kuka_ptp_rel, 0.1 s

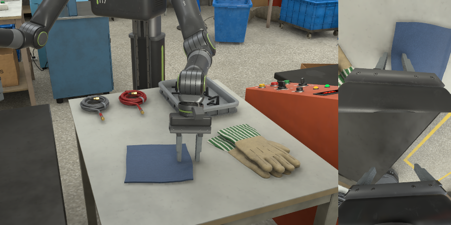R joints 45 10 63 12 -108 7, 640 -234 70, 0 0 -100, 0 -100 0, 110. L joints 37 37 49 31 -76 15, 631 524 15, 24 7 -97, 48 -87 5, 40. Torso joints 716. Camera 1412 830 570, -81 -38 -45, -42 91 0

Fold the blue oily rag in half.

R: PTP_REL {A1 0.09, A2 -0.02, A3 -0.20, A4 -0.03, A5 0.08, A6 -0.01}
L: PTP_REL {A1 0.23, A2 -0.16, A3 -0.96, A4 -0.07, A5 0.63, A6 -0.36}
